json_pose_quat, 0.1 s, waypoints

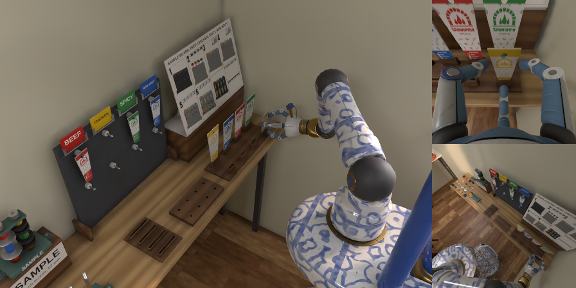R 513 -434 76, 95 -4 -31, -19 -86 -48, 60, tips 0 -38 147, 33 19 147, -33 19 146. Base. Camera 38 791 1088, 39 -65 -65, -86 -51 0
{"arm": {"position": [0.513, -0.434, 0.076], "rotation": [0.140, -0.776, 0.226, -0.572], "gripper": 0.060, "thumb": [0.000, -0.038, 0.147], "index": [0.033, 0.019, 0.147], "middle": [-0.033, 0.019, 0.146]}, "base": [0.000, 0.000, 0.000]}

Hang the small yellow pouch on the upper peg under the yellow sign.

{"arm": {"position": [0.519, -0.434, 0.076], "rotation": [0.139, -0.776, 0.226, -0.571], "index": [0.033, 0.019, 0.146]}, "base": [-0.001, 0.000, 0.000]}
